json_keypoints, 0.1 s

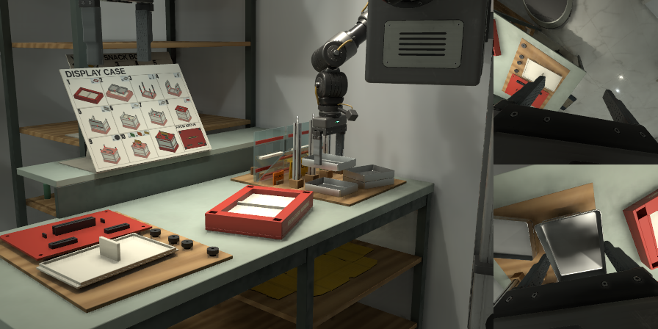R 346 -461 111, 0 0 -100, 31 95 0, 100. L 431 420 428, 0 0 -100, 0 100 0, 110. Base. Camera -50 1121 454, 37 -90 -22, -92 -38 0
{"right": {"points": [345.8, -461.5, 230.6, 327.5, -518.1, 110.5, 365.1, -404.7, 110.8]}, "left": {"points": [430.8, 419.7, 547.8, 430.9, 484.8, 427.9, 430.9, 354.8, 427.8]}, "base": [0.0, 0.0, 0.000]}

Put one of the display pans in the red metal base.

{"right": {"points": [360.0, -416.3, 233.8, 344.3, -471.4, 114.0, 374.8, -361.7, 113.7]}, "left": {"points": [431.9, 420.6, 546.7, 431.9, 485.6, 426.7, 431.9, 355.6, 426.7]}}
